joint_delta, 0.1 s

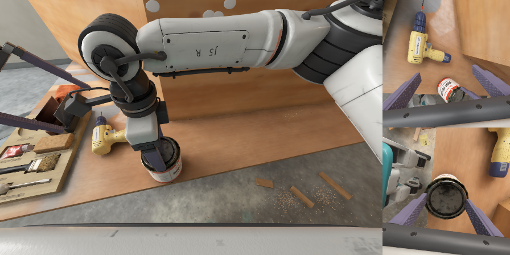R joints 103 -3 -88 96 -78 91 -2, 323 90 1041, 1 -1 -100, 98 21 1, 96. L joints 80 90 -57 113 118 -82 73, 402 325 1128, 28 -48 -83, 63 -56 54, 128. Torso joints 401. Base. Head 0 51. Camera 146 0 1364, 62 0 -78, 0 -100 0

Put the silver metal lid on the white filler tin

R510494505489511517497490 L500499500500499500501500 B500500500
